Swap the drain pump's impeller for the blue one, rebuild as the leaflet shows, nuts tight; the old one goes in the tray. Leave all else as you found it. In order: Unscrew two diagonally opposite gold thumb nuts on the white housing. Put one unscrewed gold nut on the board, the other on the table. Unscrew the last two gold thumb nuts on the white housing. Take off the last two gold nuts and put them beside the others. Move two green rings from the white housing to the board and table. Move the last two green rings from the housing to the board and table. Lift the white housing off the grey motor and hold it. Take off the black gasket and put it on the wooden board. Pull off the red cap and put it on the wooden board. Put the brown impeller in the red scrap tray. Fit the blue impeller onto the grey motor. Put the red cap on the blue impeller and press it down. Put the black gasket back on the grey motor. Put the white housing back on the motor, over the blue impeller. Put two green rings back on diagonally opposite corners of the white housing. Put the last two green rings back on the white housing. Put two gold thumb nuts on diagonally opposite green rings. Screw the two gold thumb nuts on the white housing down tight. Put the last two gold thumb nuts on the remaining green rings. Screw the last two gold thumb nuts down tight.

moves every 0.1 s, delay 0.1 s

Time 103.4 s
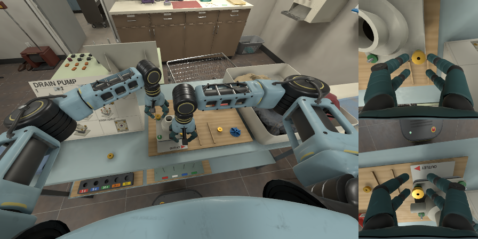C555 R502613305500600500400500495034t519475631i519524631m481525631r481475631e577555305 L471613337500600500400500496034t519525631i519475631m481475631r481524631e415559285 E491554

hold
Rt500506500i500495501m500494500r500507500 L499499498t500493500i500506500m500506500r500495501
R500499500t500512500i500489501m500487500r500513500 L499499498501499500500t500487500i500512500m500512500r500489501
Rt500513500i500488500r500513500 Li500512500m500512500r500489500
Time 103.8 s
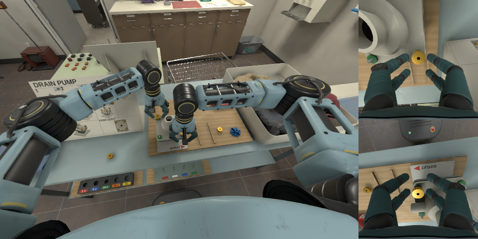C555 R502613305499600500400499496032t519476631i519524631m481524631r481476631e578555304 L471614337500600500400500496031t519523631i519476631m481476631r481524631e415559285 E491554

Rt500501499i500497499m500497499r500503499 Lt500498499i500503499m500503499r500497499
Rt500501498i500495497m500492496r500509496 Lt500495497i500509496m500504497r500495497
R501500500500496500500t500504496i500490494m500485493r500516492 L500500499500496500500t500490495i500516493m500510495r500490495
R504500501500476500500t500509496i500486493m500481492r500520491 L496499497500475500500t500486494i500520491m500514493r500485493
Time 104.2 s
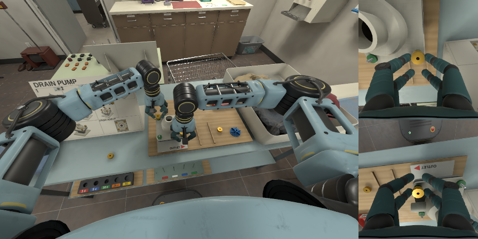C555 R502613305499600500400499496015t519484630i519515631m481519632r481480632e578555305 L471613337500600501400500495023t519519632i519480632m481485630r481515630e414559285 E491554

R508500502501452500500t500507497m500482492 L492499496500451500500i500519493m500511495r500489495
R510499504501434500500t500503499i500495498 L490499494500434500500t500485495i500520492m500508497r500492497
R509499506501426500500 L490498492500427500500t500486495m500506498
R508499509501424500500 L492498490500426500500e491504495
